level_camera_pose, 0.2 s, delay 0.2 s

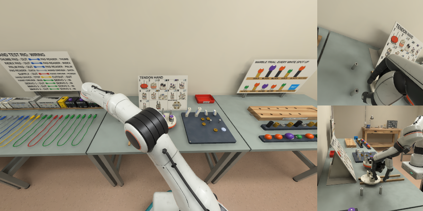R -286 547 599, 1 100 0, 52 -1 85, 13, tips 21 41 177, 22 91 178, 9 62 105, -14 57 94, -30 55 84. Base. Camera 620, 0 62 78, 100 0 0
R428637400501600500552499585013t500500500i500500500m500500500r500500500l500500500 B500500500

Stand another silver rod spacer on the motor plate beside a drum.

R422638399500600500548500588014l501500500
